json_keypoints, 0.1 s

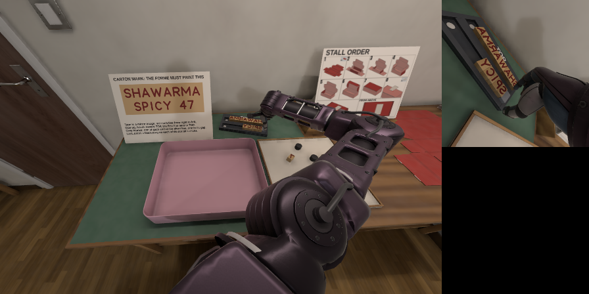R 298 -602 72, -17 -13 -98, 63 -77 0, 27, tips 13 12 105, 12 66 106, 5 37 62, -8 34 55, -18 33 48. Base. Head -49 49. Camera 101 -63 523, 43 -50 -75, -76 -65 0
{"arm": {"points": [318.8, -585.7, 189.1, 283.5, -583.7, 72.1, 313.1, -619.9, 71.9], "thumb": [12.5, 12.2, 104.8], "index": [12.4, 66.3, 105.7], "middle": [4.9, 36.8, 62.0], "ring": [-8.3, 34.1, 55.5], "little": [-17.9, 33.3, 48.4]}, "base": [0.0, 0.0, 0.000], "head": [-0.860, 0.849]}

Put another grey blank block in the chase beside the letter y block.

{"arm": {"points": [246.3, -602.5, 189.6, 214.8, -601.9, 71.5, 249.4, -633.4, 71.3], "thumb": [12.6, 12.3, 104.8], "index": [12.3, 65.9, 105.7], "middle": [4.8, 37.1, 61.9], "ring": [-8.4, 34.2, 55.6], "little": [-17.5, 33.3, 48.5]}, "base": [-0.1, 0.0, 0.000], "head": [-0.858, 0.849]}
